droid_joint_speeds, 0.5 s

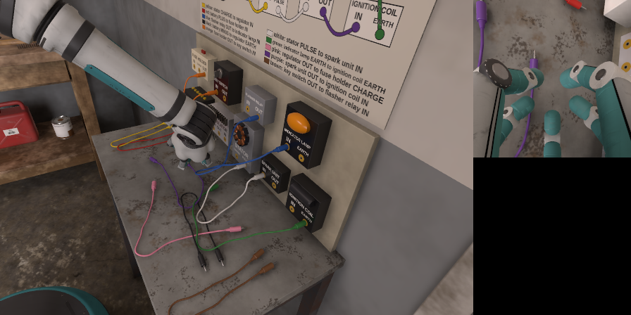R joints 33 34 98 52 60 -16, 622 -164 75, 38 56 -73, 69 -70 -18, 37, tips 0 -27 146, 25 -8 146, 16 21 146, -15 22 146, -26 -8 146. Torso joints 563. Base. Camera 216 -711 553, 59 55 -59, 71 -70 5

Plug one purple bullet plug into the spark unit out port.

[-0.07, 0.26, -0.38, -0.25, 0.40, -0.17, 0.74, 0.000, 0.000, 0.000, 0.000, 0.000, 0.000, 0.000, 0.000, 0.000, 0.000, 0.000, 0.000, 0.000, 0.000, 0.000, 0.000, 0.000, 0.000, 0.000]
